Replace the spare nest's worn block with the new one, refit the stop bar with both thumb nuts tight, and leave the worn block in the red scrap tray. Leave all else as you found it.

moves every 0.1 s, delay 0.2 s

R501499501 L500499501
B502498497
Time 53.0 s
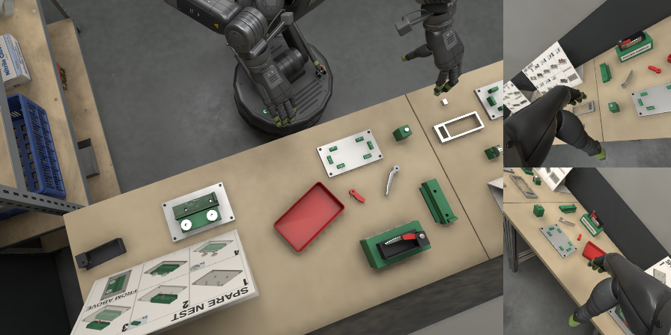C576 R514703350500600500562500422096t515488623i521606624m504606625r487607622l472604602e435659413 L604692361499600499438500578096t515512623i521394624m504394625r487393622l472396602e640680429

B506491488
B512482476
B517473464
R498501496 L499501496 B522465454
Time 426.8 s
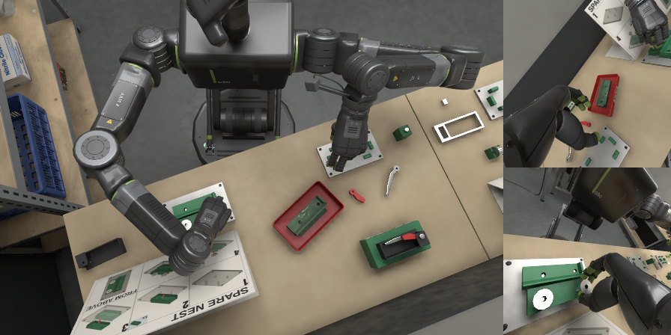C576 R469734277500600500536500593020t516528624i524563625m506565625r490543556l478542551e411685307 L548703315498600500510500600052t515487624i523420625m506419625r490459566l479461559e621683362

hold
hold
hold
R498499501
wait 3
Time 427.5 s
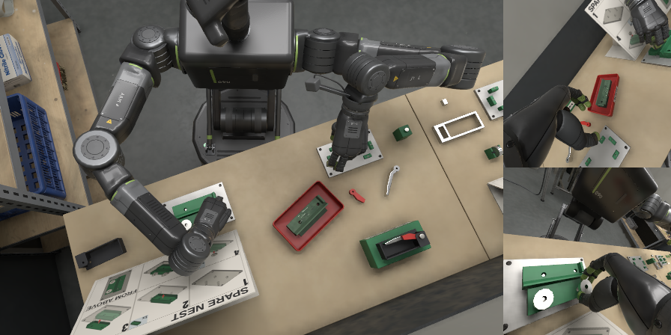C576 R469734277500600500536500593020t516528624i524563625m506565625r490543556l478542551e411685307 L548703315498600500510500600052t515487624i523420625m506419625r490459566l479461559e621683362

R499500501
R498501501
R498502501
R498501502
hold
R499499501
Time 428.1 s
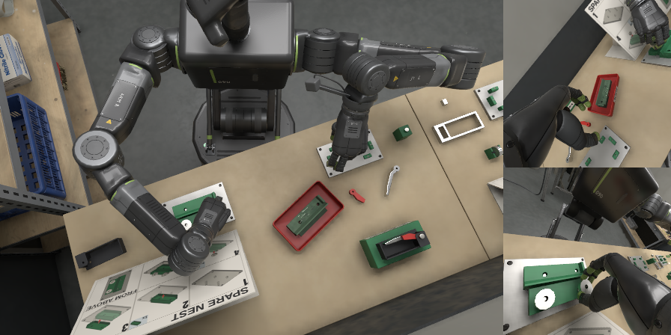C576 R469734277500600500536500593020t516528624i524563625m506565625r490543556l478542551e411686307 L548703315498600500510500600052t515487624i523420625m506419625r490459566l479461559e621683362

hold
hold
R499500501
R499501501
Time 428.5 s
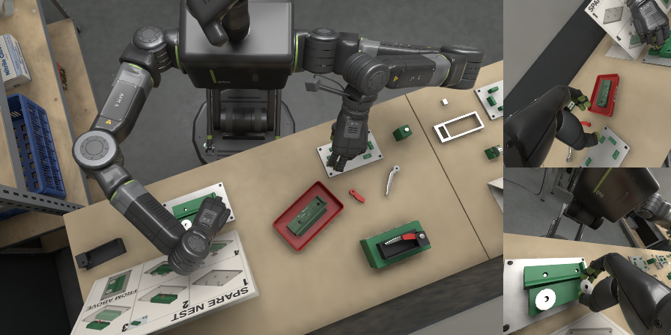C576 R468735278500600500536500593020t516528624i524563625m506565625r490543556l478542551e410686307 L548703315498600500510500600052t515487624i523420625m506419625r490459566l479461559e621683362

hold
hold
R499499501500504500500
R499499501500509500500
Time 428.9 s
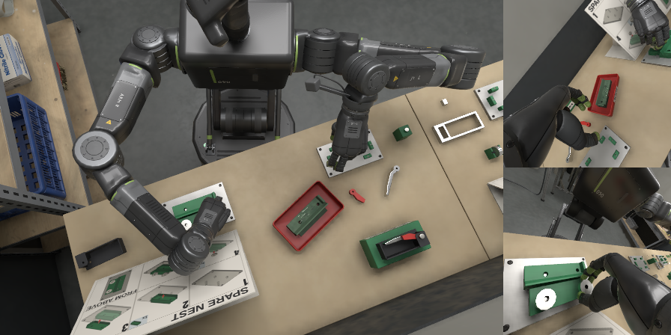C576 R468735277500600500536500593020t516528624i524563625m506565625r490543556l478542551e410686307 L548703315498600500510500600052t515487624i523420625m506419625r490459566l479461559e621683362

R499499502500514500500e489497504
R499500502500518500500
R499499501500520500500
R499499501500521500500
